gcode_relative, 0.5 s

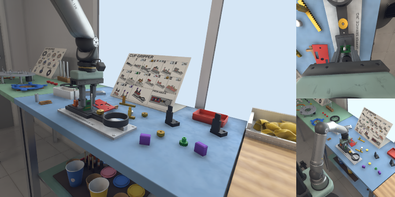R 463 164 61, 0 0 -100, -100 -1 0, 31. Base. Camera 116 -367 246, 79 56 -25, 59 -80 8

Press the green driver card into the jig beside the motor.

G91 G1 X0.0 Y-0.5 Z-6.8 A0.0 B0.0 C0.0 S0.0
